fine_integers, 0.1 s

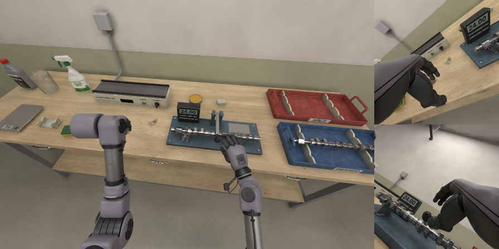R 593 -160 116, 85 28 -45, 42 15 89, 42, tips 15 18 124, 23 75 125, 5 76 126, -13 76 122, -34 76 109. L 606 267 171, 0 0 -100, -100 0 0, 50, tips 15 -14 124, 23 -79 125, 5 -79 125, -14 -80 121, -35 -80 110. Base. Head 0 51. Camera 236 0 700, 63 0 -78, 0 -100 0
59335,-16041,11556,13141,18259,11218,4202,1476,1830,12413,2302,7512,12549,500,7551,12552,-1335,7585,12180,-3406,7560,10924,60648,26681,17061,-22231,22166,-41,4957,1511,-1440,12439,2339,-7900,12549,500,-7895,12498,-1371,-7961,12133,-3491,-7968,10965,0,0,0,-14,8909

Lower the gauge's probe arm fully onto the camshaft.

58569,-16272,15326,13741,18893,10474,4205,1482,1837,12414,2264,7515,12546,500,7600,12572,-1345,7589,12177,-3397,7567,10921,60692,26692,17089,-22225,22156,-37,4975,1480,-1350,12463,2364,-7909,12551,500,-7886,12497,-1381,-7974,12135,-3522,-7958,10968,-8,-16,-5,-34,8937
